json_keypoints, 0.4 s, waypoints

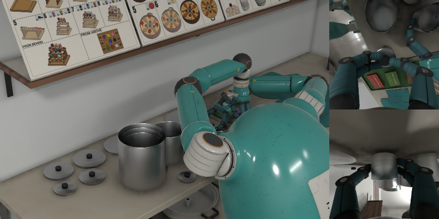R 480 -212 35, 0 81 -59, -100 0 0, 51, tips 0 -35 145, 12 33 147, -12 34 146. L 355 -249 114, -7 2 -100, 93 -35 -7, 12, tips 0 18 130, 12 -10 131, -12 -12 131. Base. Camera -751 1185 1110, 64 -60 -47, -68 -73 1
{"right": {"points": [479.8, -309.5, 105.6, 515.9, -212.5, 35.0, 444.7, -212.3, 34.8], "thumb": [0.0, -34.7, 145.3], "index": [11.5, 33.5, 146.6], "middle": [-11.5, 33.8, 146.3]}, "left": {"points": [362.7, -251.5, 233.2, 369.6, -254.8, 112.4, 339.5, -243.5, 114.7], "thumb": [0.0, 18.4, 129.5], "index": [11.5, -10.3, 131.1], "middle": [-11.5, -11.7, 131.0]}, "base": [0.0, 0.0, 0.000]}

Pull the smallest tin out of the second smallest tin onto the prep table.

{"right": {"points": [479.8, -309.5, 102.8, 508.7, -212.5, 32.3, 452.0, -212.4, 32.0], "thumb": [0.0, -12.0, 139.4], "index": [11.5, 16.0, 142.5], "middle": [-11.5, 15.0, 141.6]}, "left": {"points": [362.3, -251.4, 232.9, 363.5, -252.6, 112.5, 344.8, -245.7, 113.9], "thumb": [0.0, 8.3, 125.8], "index": [11.5, 0.5, 124.2], "middle": [-11.5, 0.0, 124.0]}}
